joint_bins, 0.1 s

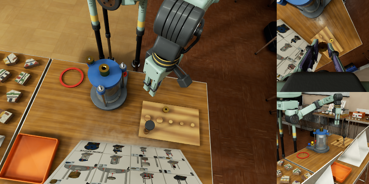R joints -79 109 71 100 68 105 -74, 645 201 1017, 0 0 -100, -74 67 0, 27. Torso joints 613. Base. Camera 883 134 1457, -43 4 -90, -8 99 8

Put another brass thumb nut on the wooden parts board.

125 124 128 127 132 129 148 38 128 128 128 128
